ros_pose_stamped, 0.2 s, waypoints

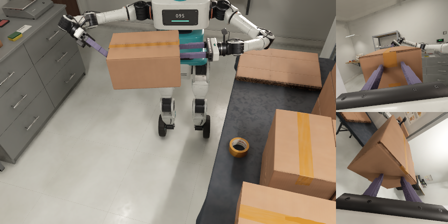R 544 -318 503, 39 81 -44, 69 6 72, 63. L 508 34 507, 10 -99 0, -99 -10 0, 64. Base. Camera 1629 118 1248, -69 -11 -71, -10 99 -6
right_pose: {position: {x: 0.5444, y: -0.3182, z: 0.5033}, orientation: {x: -0.436, y: -0.728, z: -0.527, w: 0.050}}
right_gripper: {position: 0.0627}
left_pose: {position: {x: 0.5080, y: 0.0339, z: 0.5068}, orientation: {x: 0.526, y: -0.475, z: 0.524, w: 0.473}}
left_gripper: {position: 0.0642}
base: {forward: 0.0000, left: 0.0000, turn_left: 0.000}

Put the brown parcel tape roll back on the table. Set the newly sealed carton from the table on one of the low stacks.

right_pose: {position: {x: 0.5419, y: -0.3014, z: 0.5043}, orientation: {x: -0.425, y: -0.730, z: -0.531, w: 0.065}}
right_gripper: {position: 0.0639}
left_pose: {position: {x: 0.5068, y: 0.0215, z: 0.5060}, orientation: {x: 0.526, y: -0.475, z: 0.526, w: 0.471}}
left_gripper: {position: 0.0640}
base: {forward: 0.0074, left: 0.0000, turn_left: -0.006}
